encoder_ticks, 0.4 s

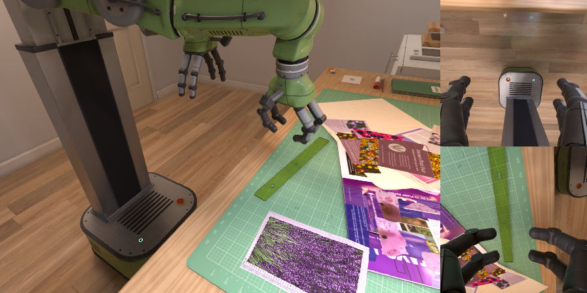R joints -18 47 20 23 156 103 -2, 656 33 844, 3 16 -99, -98 21 1, 43, tips 18 -30 131, 18 29 131, -18 29 131, -18 -29 131. L joints -22 -39 82 74 109 160 -139, 381 78 902, 0 0 -100, 0 -100 0, 126, tips 18 74 147, 18 -74 147, -18 -74 147, -18 74 147. Torso joints 689. Camera 801 -465 1144, -47 68 -56, 84 55 -4
1838,2584,2273,2313,3824,3224,2027,43,18,-30,131,18,29,131,-18,29,131,-18,-29,131,1798,1599,2984,2894,3287,3873,466,126,18,74,147,18,-74,147,-18,-74,147,-18,74,147,689

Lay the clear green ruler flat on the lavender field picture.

1836,2596,2254,2311,3835,3202,2028,43,18,-30,131,18,29,131,-18,29,131,-18,-29,131,1799,1599,2985,2894,3288,3874,465,126,18,74,147,18,-74,147,-18,-74,147,-18,74,147,689
